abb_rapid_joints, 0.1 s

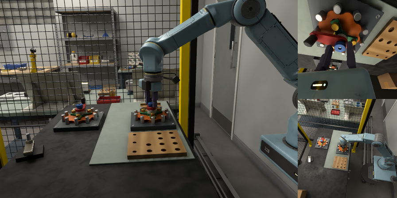R joints 6 37 -4 83 -17 71 -60, 626 -88 81, 0 0 -100, -50 87 0, 38. Torso joints 587. Base. Camera 683 694 318, -5 -96 -27, -100 6 -3
MoveAbsJ [6.3,36.5,-4.0,83.1,-17.0,71.0,-60.2], vmax, fine, tool0;
g_MoveTo 37.9;
Set_torso [587.0];
Set_base [0.0,0.0,0.0];

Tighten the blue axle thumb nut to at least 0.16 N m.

MoveAbsJ [9.5,35.9,0.6,84.0,-19.9,70.4,-75.2], vmax, fine, tool0;
Set_base [0.0,0.2,0.0];
